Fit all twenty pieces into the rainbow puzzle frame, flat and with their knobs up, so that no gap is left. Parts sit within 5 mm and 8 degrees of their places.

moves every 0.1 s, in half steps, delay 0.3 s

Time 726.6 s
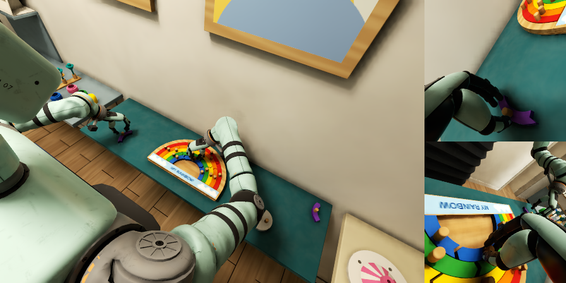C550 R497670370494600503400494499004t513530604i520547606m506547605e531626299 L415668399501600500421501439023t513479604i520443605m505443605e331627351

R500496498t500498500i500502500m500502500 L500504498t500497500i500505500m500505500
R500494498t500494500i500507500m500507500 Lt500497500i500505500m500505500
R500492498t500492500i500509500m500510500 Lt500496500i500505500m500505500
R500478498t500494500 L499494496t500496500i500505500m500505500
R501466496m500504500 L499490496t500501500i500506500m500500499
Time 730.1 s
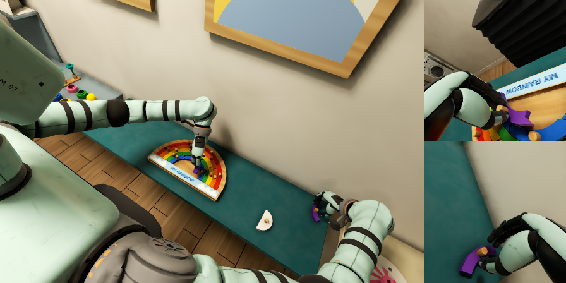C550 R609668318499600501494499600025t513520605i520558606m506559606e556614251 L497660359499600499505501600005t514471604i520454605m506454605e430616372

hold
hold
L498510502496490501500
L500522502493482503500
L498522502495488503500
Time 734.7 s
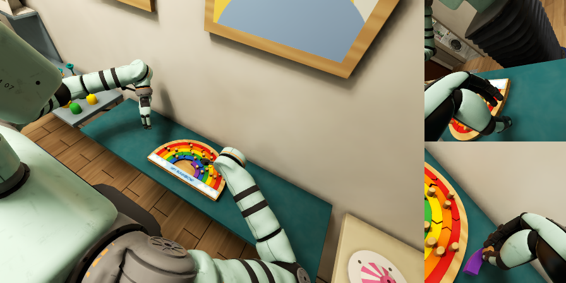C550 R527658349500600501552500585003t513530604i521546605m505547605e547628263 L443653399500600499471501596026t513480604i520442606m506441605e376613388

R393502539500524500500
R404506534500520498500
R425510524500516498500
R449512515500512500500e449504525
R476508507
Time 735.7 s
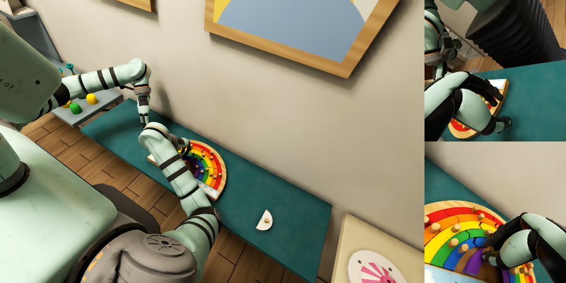C550 R483662365500600500577500563003t513530604i521546605m505547605e507645296 L442653399499600499470501595026t513480604i520442606m506441605e376613388

L503498497
hold
hold
L501496496
hold
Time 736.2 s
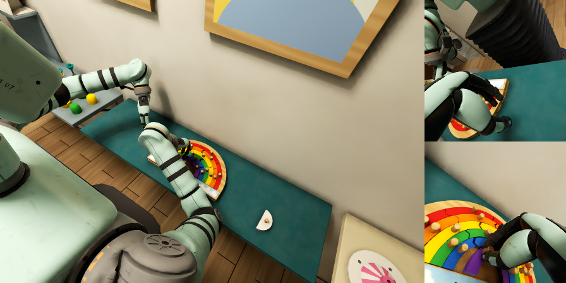C550 R483662365500600500577500564003t513530604i521546605m505547605e507645296 L442653399499600499470501595026t513480604i520442606m506441605e376613388

hold
R496508501498492502500
R492518506497484503500
R497518505497488505500
R502516500498496508500
R503510497
R507502497500504502500
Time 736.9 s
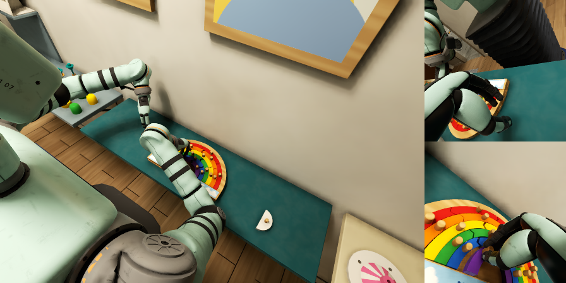C550 R482664366499600499573501568003t513530604i521546605m505547605e510643297 L442653399499600499470501595026t513480604i520442606m506441605e376613388

R511498498500508500500
R511500498500508498500
R505502497501504494500
R498504498505502489500
R493506496506500485500e498496508
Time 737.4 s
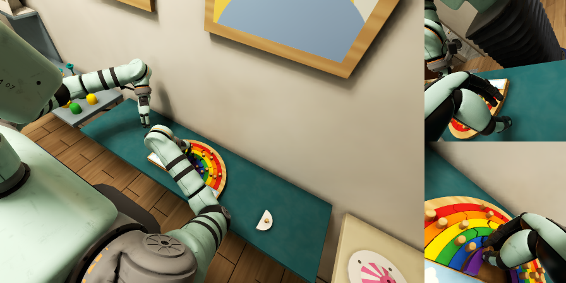C550 R483667366496600498574505567003t513530604i521546605m505547605e512643296 L442653399499600499470501595026t513480604i520442606m506441605e376613388

R490506498504500484500
R494506499
R498502498
hold
hold
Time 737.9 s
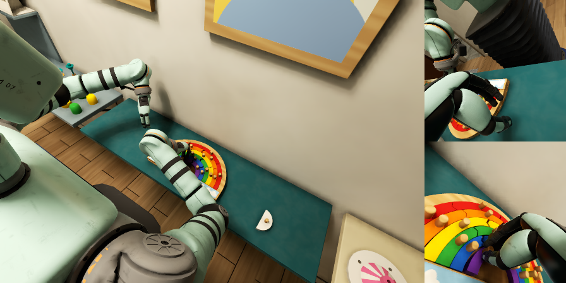C550 R483669366505600501575496566003t513530604i521546605m505547605e511643297 L442653399499600499470501595026t513480604i520442606m506441605e376613388

Rt501506498i498496498m500496498
Rt500502500i499498500m500499500
Rt500499500i500501500m500501500
Rt500499500i500501500m500502500
Rt500498500i500502500m500502500
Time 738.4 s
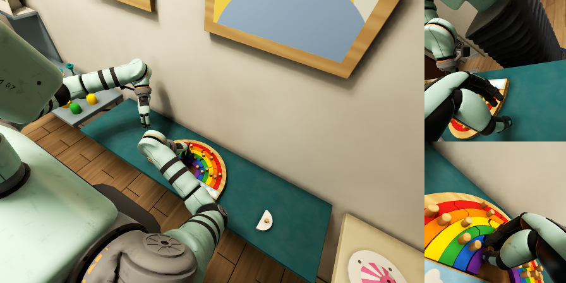C550 R482670367507600501575494566003t513530604i521546605m505547605e510643297 L442653399499600499470501595026t513480604i520442606m506441605e376613388

Rt500498500i500502500m500502500
R500496498t500495500i500507500m500506500
R498492498t500492500i500511500m500509500
R500478498t500494500i500509500m500508500
R503466497i499505500
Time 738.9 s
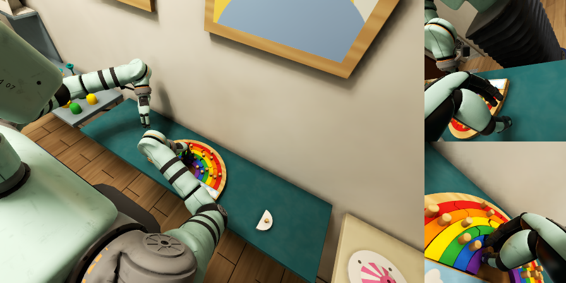C550 R482670367507600501575494566009t513527605i521549606m505550605e510643297 L442653399499600499470501595026t513480604i520442606m506441605e376613388

R506464493
R510470490
R522482483e512502491
R535492473500502500500e528504478
R554498459500504500500e540506460
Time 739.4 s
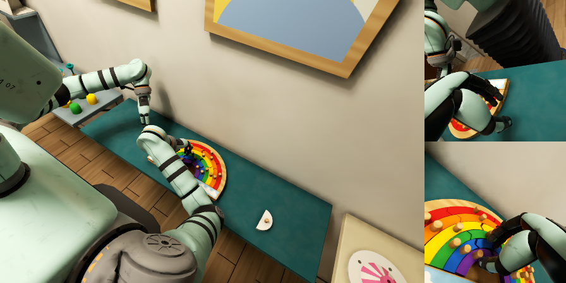C550 R483663366507600501575494566025t513520605i520559606m505559605e508644297 L442653399499600499470501595026t513480604i520442606m506441605e376613388

R570498446500504500500e554506445
R583498435500504502500e565502431
R590500428500504502500e571496422
R593498427500506502500e577484415
R595496427500506502500e578470411
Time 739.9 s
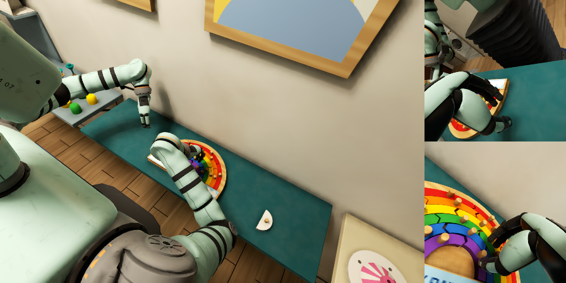C550 R497662356506600501577495564026t513520605i520559606m505559605e516646287 L442653399499600499470501595026t513480604i520442606m506441605e376613388

R593496427500506502500e575458406
R591500426500506502500
R590498428498504502500
R592496431498504502500
R594502431500506502500
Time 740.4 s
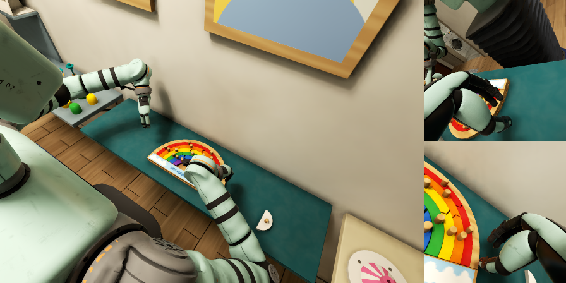C550 R523662336504600501580496560026t513520605i520559606m505559605e537640263 L442653399499600499470501595026t513480604i520442606m506441605e376613388

R594508431500506502500
R585512433500504502500e517426416
R575516441500504502500
R556516453
R537514465500502500500
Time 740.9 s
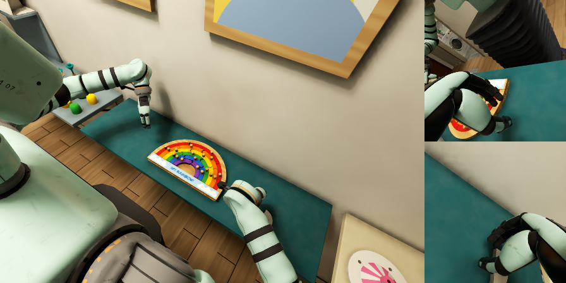C550 R546663319502600500582498557026t513520605i520559606m505559605e549622234 L442653399499600499470501595026t513480604i520442606m506441605e376613388

R519508482
hold
hold
hold
hold
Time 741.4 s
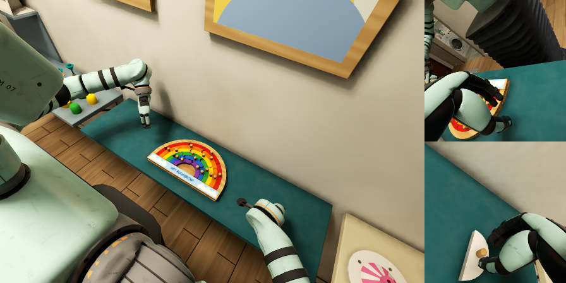C550 R560668308500600500583500555026t513520605i520559606m505559605e549611222 L443653399499600499470501595026t513480604i520442606m506441605e376613388

hold
R496498499
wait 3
R498504500t500506500i500494500m500495500
R498512502
R500514502t500506500i500493500m500494500
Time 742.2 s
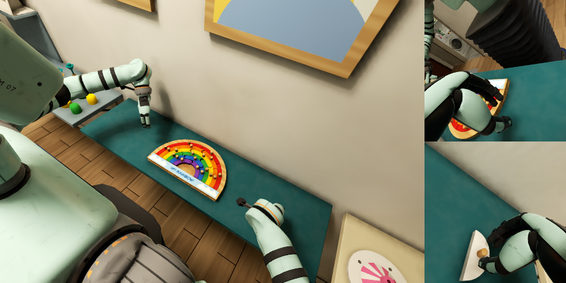C550 R560668308501600500583500555026t513520605i520559606m505559605e549611222 L443653399499600499470501595026t513480604i520442606m506441605e376613388

R500512500t500505500i500493500m500494500
R498508500t500505500i500493500m500494500
Rt500505500i500493500m500494500
Rt500505499i500493499m500494499
Ri500497499m500498499
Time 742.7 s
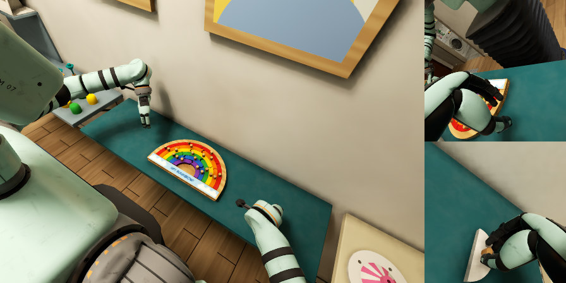C550 R560671308500600500583500555012t513527605i520551606m505552606e549614222 L443653399499600499470501595026t513480604i520442606m506441605e376613388

Rt500508497i499497498m500497498
R498494498t501510496
R498480498t501510497i499495499m500495498
R494466501i499495498m499494497
R479454512502490500500
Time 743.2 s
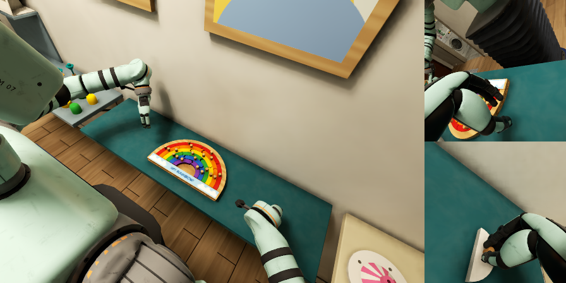C550 R560672308501600500583500555004t513530605i520545606m506548606e548614222 L442653399499600499470501595026t513480604i520442606m506441605e376613388

R464446525500476500500
R444450539500462500500
R427460551500452500500
R412478562500442502500
R402492568500436502500
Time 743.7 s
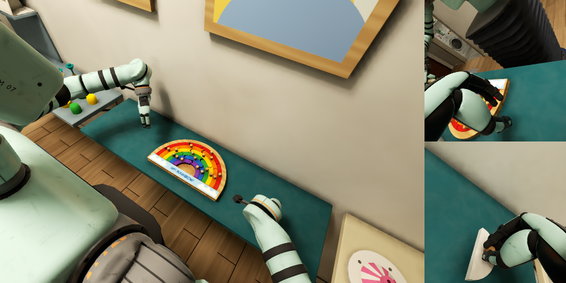C550 R556663311501600500578499562003t513531604i521544605m505548605e551610224 L443653399499600499470501595026t513480604i520442606m506441605e376613388

R398496569502434502500
R398496569502432500500
R398498569500432500500
R398498569500434502500
R398498571502434502500
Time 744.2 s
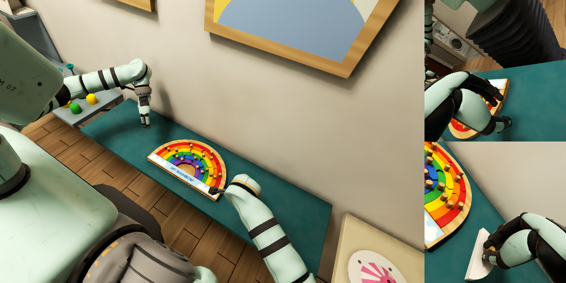C550 R535658326500600500540500592002t513531604i521544605m505548605e553616238 L443653399499600499470501595026t513480604i520442606m506441605e376613388

R398500569502434502500
R406504563502438502500
R416510555502446502500
R433512542502458502500
R453512528502470500500
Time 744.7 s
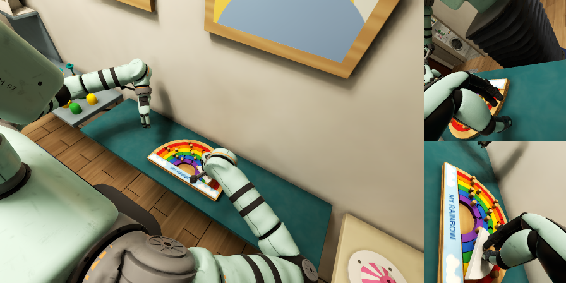C550 R508658346501600500477500597002t513531604i521544605m505548605e551623265 L442653399499600499470501595026t513480604i520442606m506441605e376613388

R475506513500484500500
R491500502
hold
hold
R500496498502500500500
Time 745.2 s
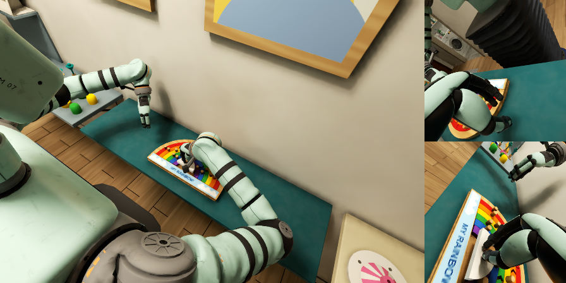C550 R489662359500600500440500580002t513531604i520544605m505548605e545625281 L442653399499600499470501595026t513480604i520442606m506441605e376613388

hold
R497504495509496496500
R495516493523486489500
R496522491526486485500
R498520491517492489500
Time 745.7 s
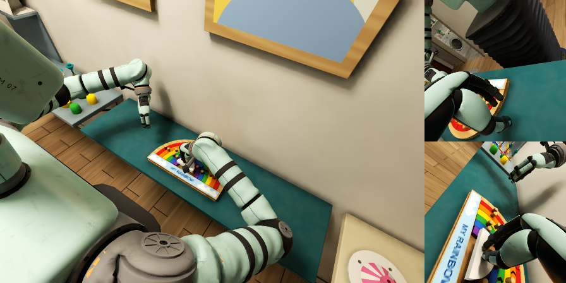C550 R489662359500600501440499580002t513531604i520544605m505548605e545625281 L442653399499600499470501595026t513480604i520442606m506441605e376613388

R497514493510498494500
R499506496
R501500496
R501498494
R501500496495500503500e498502502
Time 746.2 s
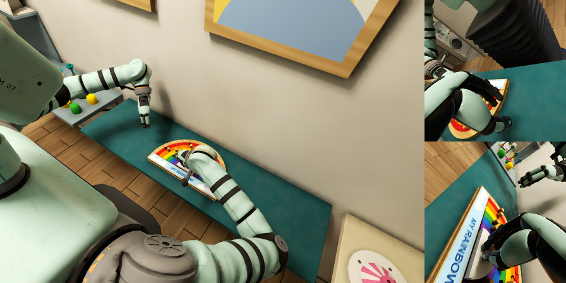C550 R489667358508598517433493574002t513531604i520544605m505548605e543631275 L442653399499600499470501595026t513480604i520442606m506441605e376613388

R502504500488500508500t499508497i499497499m500494497
R503506505483500511500
R503506507481500512500
R501504506486500509500
R500504502493500505500
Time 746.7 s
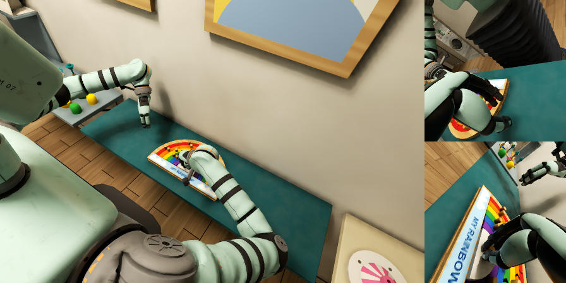C550 R489669358505599512433494574002t513531604i520544605m505548605e543631275 L442653399499600499470501595026t513480604i520442606m506441605e376613388

hold
hold
hold
R500498500
Rt500504499i499499500m500497499
R498498498t500501500i500501500m500500501
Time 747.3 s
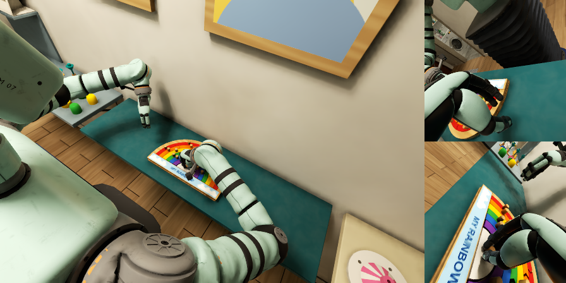C550 R489670358499600503434498575002t513531604i520544605m505548605e543629279 L442653399499600499470501595026t513480604i520442606m506441605e376613388

Rt500499500m500501500
Rt500499500i500502500m500502500
Rt500498500i500502500m500502499
Rt500497500i500503500m500503500
R500496498t500492500i500511500m500508500
R500494500t500492500i500511500
R500484500i500509500m501505500
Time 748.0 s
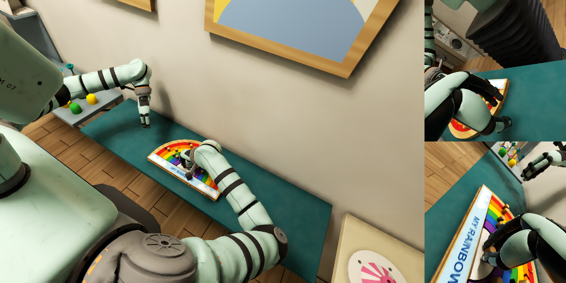C550 R489670359499600503434498575007t513529605i520546605m505551606e543629279 L442653399499600499470501595026t513480604i520442606m506441605e376613388

R498470498
R501464496
R508464494
R517474489
R529488482
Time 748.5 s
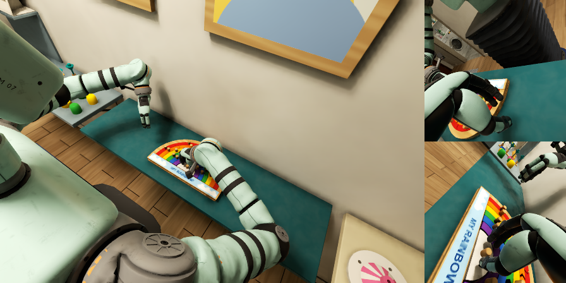C550 R489667359499600503434498575025t513521605i520558605m505559606e544628280 L442653399499600499470501595026t513480604i520442606m506441605e376613388

R549496472
R570498463498500500500
R590492457
R603482452e531464429
R606478448498500500500e527460428
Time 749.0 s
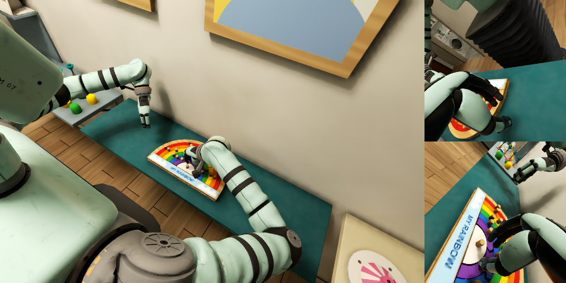C550 R495662356499600503434498575025t513520605i520559605m506559606e549623274 L442653399499600499470501595026t513480604i520442606m506441605e376613388

R607476446e521454433
R599476451e515456442
R590478457498500500500e510464455
R576482464
R557484474498500500500
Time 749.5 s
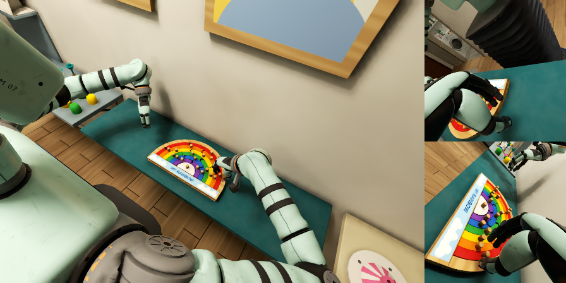C550 R524658342500600502434498575025t513520605i520559605m506559606e557612254 L442653399499600499470501595026t513480604i520442606m506441605e376613388

R537488484
R514494491498500500500
hold
hold
hold
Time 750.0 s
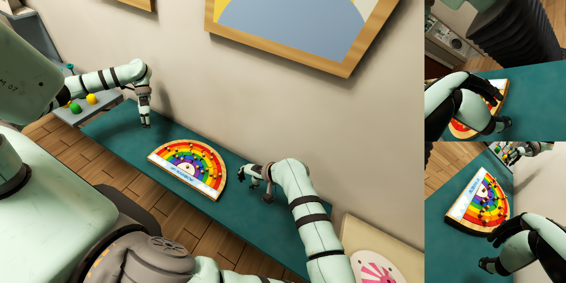C550 R543654333499600501433499575026t513520605i520559605m506559606e559604245 L443653399499600499470501595026t513480604i520442606m506441605e376613388

hold
hold
hold
hold
hold
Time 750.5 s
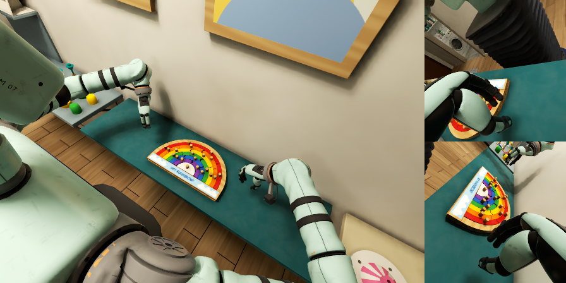C550 R544654333500600500433500575026t513520605i520559605m506559606e559604245 L443653399499600499470501595026t513480604i520442606m506441605e376613388

hold
hold
hold
hold
hold
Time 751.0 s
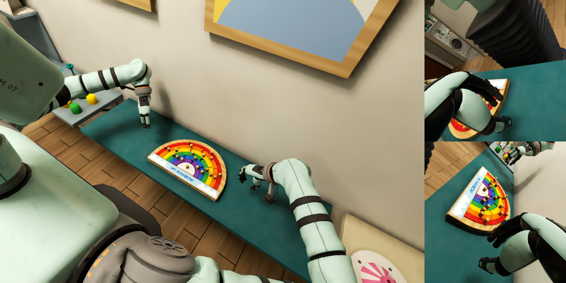C550 R544654333500600500433500575026t513520605i520559605m506559606e559604245 L443653399499600499470501595026t513480604i520442606m506441605e376613388

done
